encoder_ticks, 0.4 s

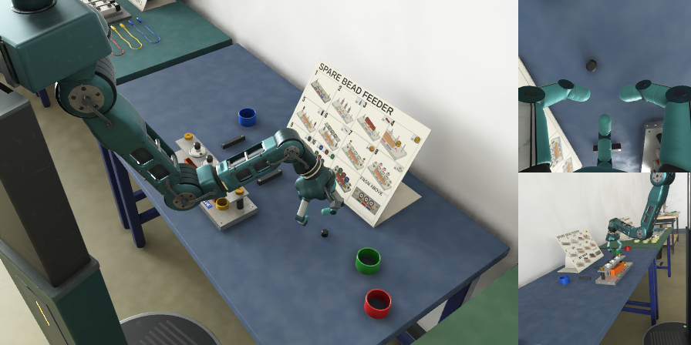R joints 37 19 94 -11 -75 -164, 440 -292 63, -1 1 -100, -59 81 1, 44, tips 0 -30 137, 26 15 136, -26 15 136. Torso joints 721. Base. Camera -346 -779 1078, 55 47 -69, 64 -77 -1
2464,2262,3122,1921,1190,186,44,0,-30,137,26,15,136,-26,15,136,721,0,0,2048

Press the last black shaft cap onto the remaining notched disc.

2495,2311,3011,1900,1252,216,44,0,-30,137,26,15,136,-26,15,136,721,0,0,2048
